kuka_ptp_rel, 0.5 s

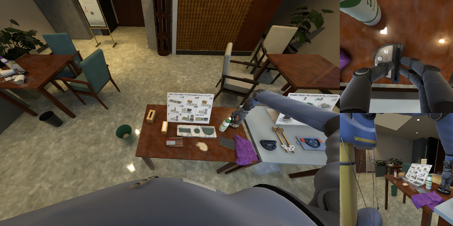R joints 58 54 -84 69 -62 -10 99, 773 -582 805, 4 0 -100, 100 4 4, 15, tips 0 -18 176, 15 20 178, -15 19 178. Torso joints 934. Base. Camera 131 -4 1740, 59 5 -80, 8 -100 -1

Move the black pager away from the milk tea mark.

PTP_REL {A1 -0.01, A2 0.08, A3 0.09, A4 0.07, A5 -0.08, A6 -0.02, A7 -0.02}
GRIP(25.0)
SET_thumb({thumb_x 0.0, thumb_y -27.8, thumb_z 10.7})
SET_index({index_x 0.0, index_y 22.7, index_z 6.2})
SET_middle({middle_x 0.0, middle_y 21.1, middle_z 6.6})
